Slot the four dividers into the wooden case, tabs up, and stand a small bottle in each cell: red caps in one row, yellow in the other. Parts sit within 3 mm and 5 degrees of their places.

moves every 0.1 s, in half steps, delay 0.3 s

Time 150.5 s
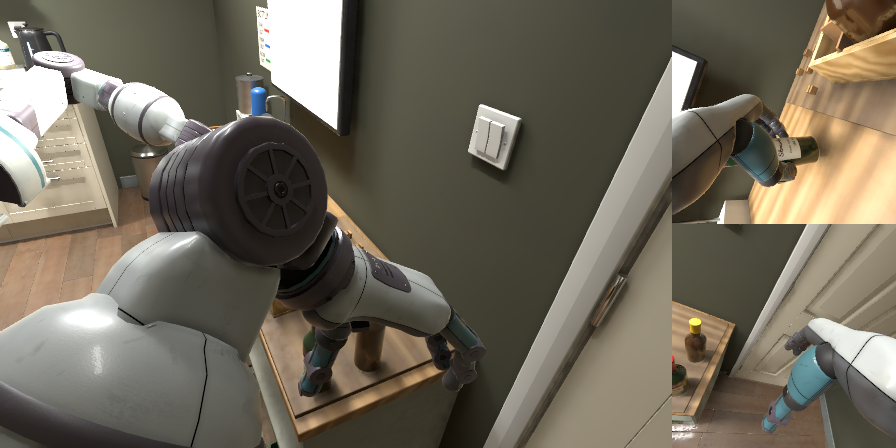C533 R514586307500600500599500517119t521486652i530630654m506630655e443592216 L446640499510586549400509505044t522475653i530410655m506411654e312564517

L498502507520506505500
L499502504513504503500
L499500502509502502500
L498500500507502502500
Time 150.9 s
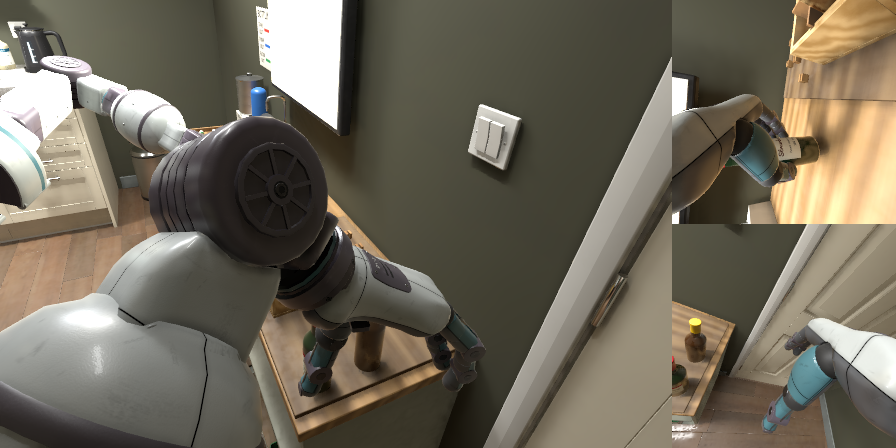C533 R514586307500600500599500517119t521486652i530630654m506630655e443592216 L446640502510575566401502513044t522475653i530410655m506411654e314567518

hold
hold
hold
Lt501470492i500520495
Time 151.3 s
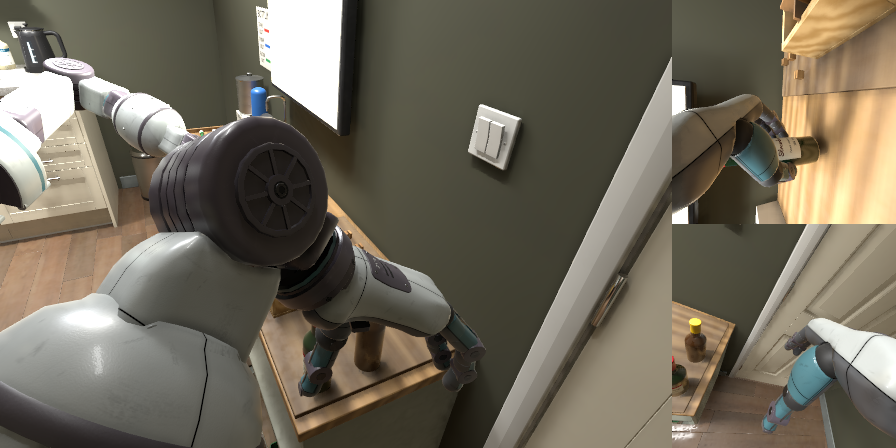C533 R514586307500600500599500517119t521486652i530630654m506630655e443592216 L445641503510570570401499515044t522475653i530410655m506411654e316568518

hold
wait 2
L500504500
L500510500498500499500
L500514500
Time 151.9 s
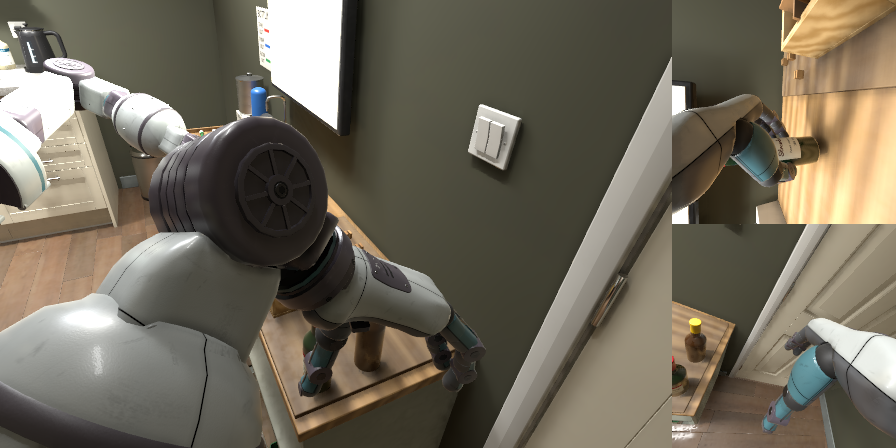C533 R514586307500600500599500517119t521486652i530630654m506630655e443592216 L445641503510571570401499515044t522475653i530410655m506411654e316568518

L500512500
L500508498
hold
hold
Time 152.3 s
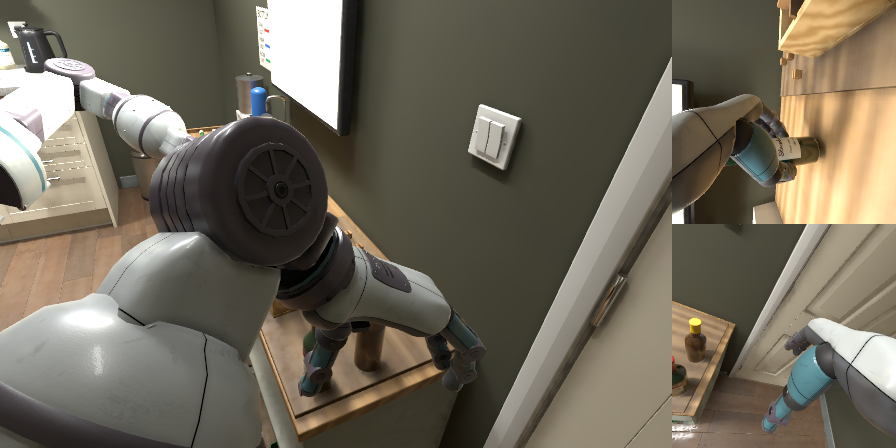C533 R514586307500600500599500517119t521486652i530630654m506630655e443592216 L446644503510571569401500515044t522475653i530410655m506411654e316569518

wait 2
L500504500
L500506500
L500508498500500502500
L500508498
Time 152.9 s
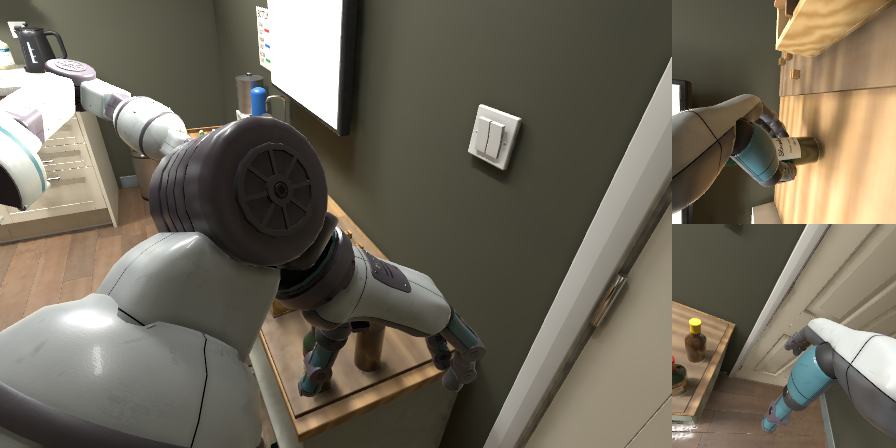C533 R514586307500600500599500517119t521486652i530630654m506630655e443592216 L446644503510571569401500515044t522475653i530410655m506411654e316569518

L500508498
L500498500
hold
hold
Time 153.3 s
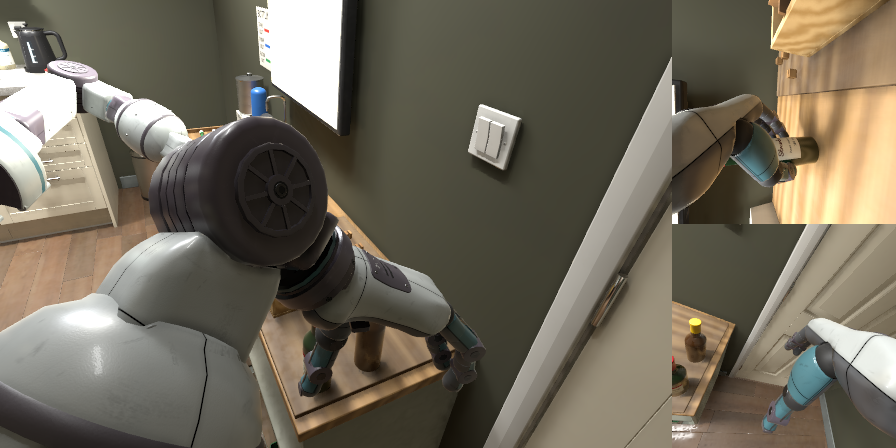C533 R514586307500600500599500517119t521486652i530630654m506630655e443592216 L446646502510571570401499515044t521475653i530410655m506411654e317570519

hold
hold
hold
Lt502472493i499519496
L500500500t501486498i500509499m500505499
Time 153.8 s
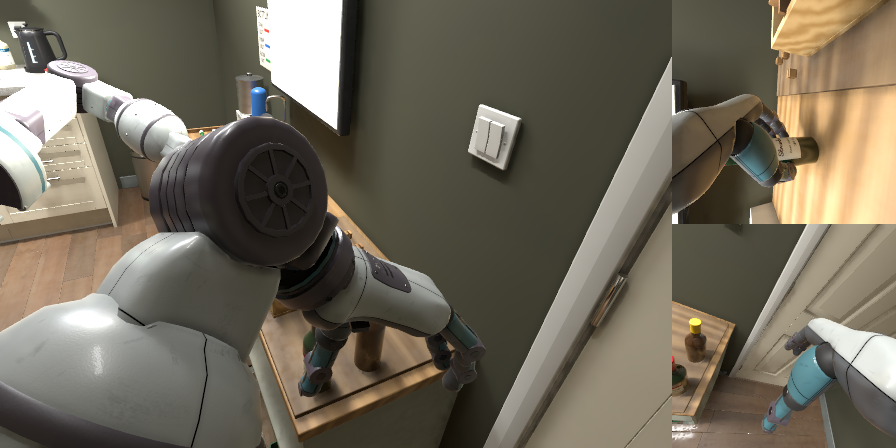C533 R514586307500600500599500517119t521486652i530630654m506630655e443592216 L446646503510571570401499515044t521475653i530410655m506411654e317570519

Lt500501500i501500500m500500501
Li500499500m500499500
hold
Lt499500500i499499500m500499500
Lt500501500i500499500m500498500
Lt500504500i500495500m500495500
Lt500508500i500491500m500492500
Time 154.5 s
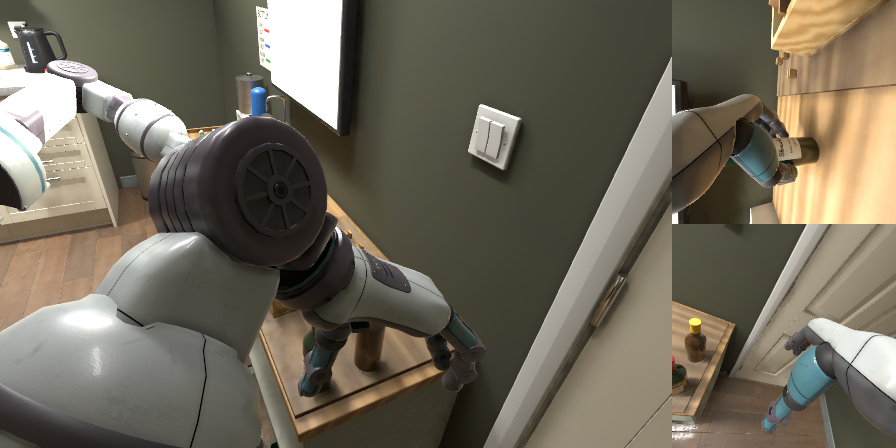C533 R514586307500600500599500517119t521486652i530630654m506630655e443592216 L446646503510571570401499515049t522478653i530408655m506409655e317570519

Lt500510500i500490500m500490500
Li500492500m500491500
Lt500503500
hold
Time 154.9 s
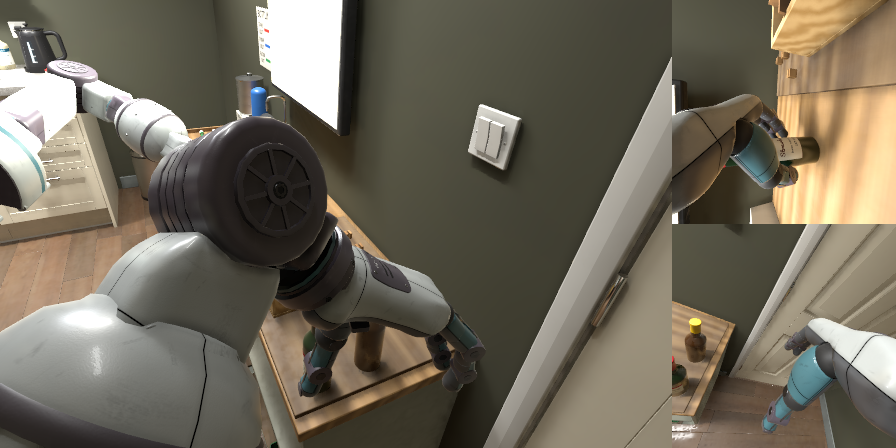C533 R514586307500600500599500517119t521486652i530630654m506630655e443592216 L446646503510571570401499515061t522483653i530402655m506403655e317570519

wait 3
L498492492
L496484484
L495472472
L495464464
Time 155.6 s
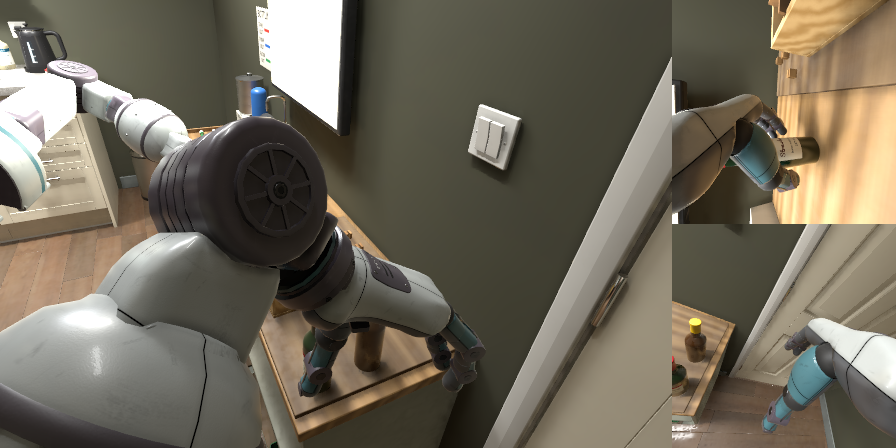C533 R514586307500600500599500517119t521486652i530630654m506630655e443592216 L446646502510571570401499515072t521488653i530396655m506396655e317570519

L494460460
L495462464
L497470470
L497480480
